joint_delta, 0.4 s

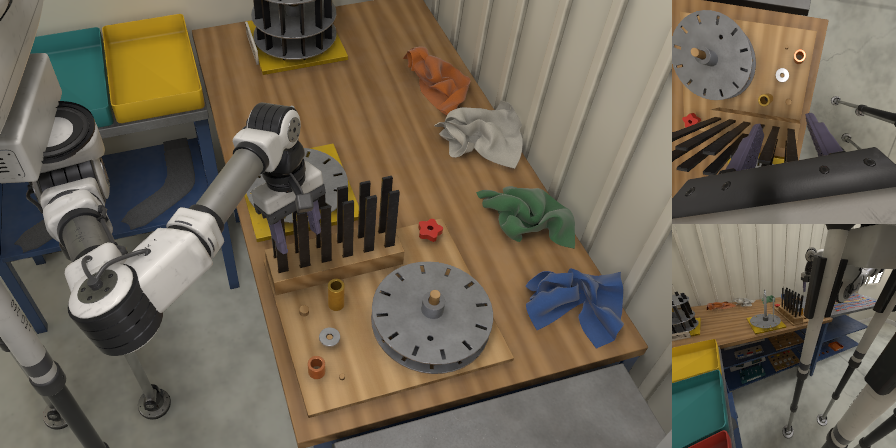R joints 72 104 -76 133 -81 96 117, 602 -56 1056, 11 -16 -98, -83 -56 0, 59. Torso joints 687. Base. Camera 616 -812 1987, 4 64 -77, 100 -7 0

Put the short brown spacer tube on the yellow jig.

R605417438410485476358500 T501 B500500500
